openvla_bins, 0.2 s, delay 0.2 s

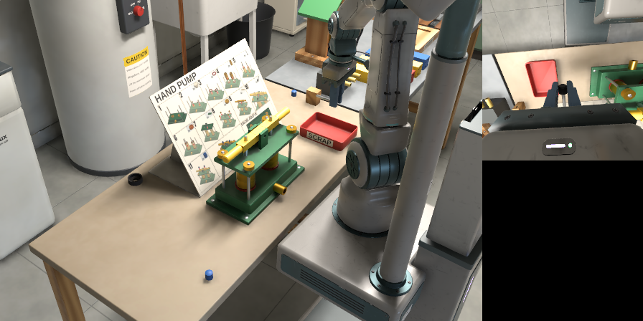R 263 -167 1484, 1 79 62, -59 50 -63, 16. Base. Camera 965, 0 -79 -61

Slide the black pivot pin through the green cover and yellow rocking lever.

111 145 106 128 128 128 0 128 128 128
